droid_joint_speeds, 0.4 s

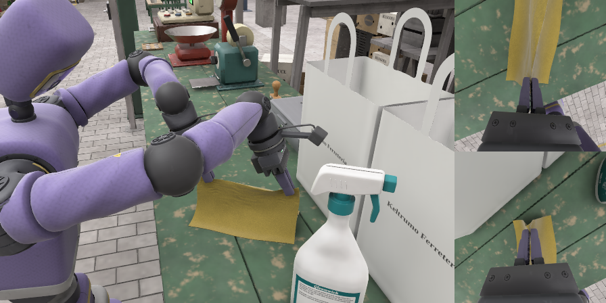R joints 115 15 -103 67 -97 85 -97, 516 -82 96, 37 -21 -91, -51 -86 -1, 3. L joints 117 29 -94 115 -91 76 -124, 372 6 95, 31 -18 -93, -51 -86 -1, 2. Torso joints 264. Camera 266 -626 509, 20 85 -49, 97 -24 -2

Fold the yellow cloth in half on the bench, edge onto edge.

[0.11, -0.63, 0.09, -0.88, 0.12, 0.29, 0.13, 0.91, 0.09, 0.55, 0.20, -0.16, 0.34, 0.21, -1.15, 0.92, 0.000]
